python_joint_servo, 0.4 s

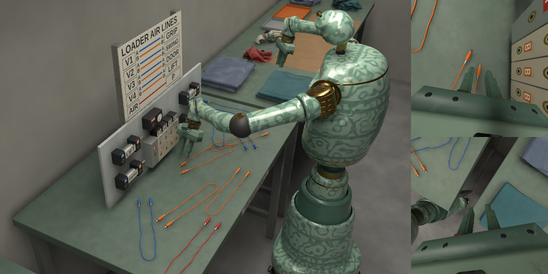R joints 67 77 -49 123 128 -112 35, 399 -337 225, 15 15 -98, 71 -71 0, 26. L joints 78 41 -86 73 89 -109 149, 571 387 64, 9 44 -89, 98 -19 0, 26. Torso joints 359. Base. Camera -201 1751 1234, 36 -74 -57, -89 -45 1
right.servo_j([1.162, 1.342, -0.857, 2.148, 2.232, -1.951, 0.617])
right.gripper.move(0.026)
left.servo_j([1.358, 0.710, -1.494, 1.271, 1.557, -1.896, 2.603])
left.gripper.move(0.026)
torso.move(0.359)
base.move(0.000, 0.000, 0.000)

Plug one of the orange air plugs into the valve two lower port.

left.servo_j([1.298, 0.662, -1.497, 1.177, 1.478, -1.798, 2.557])
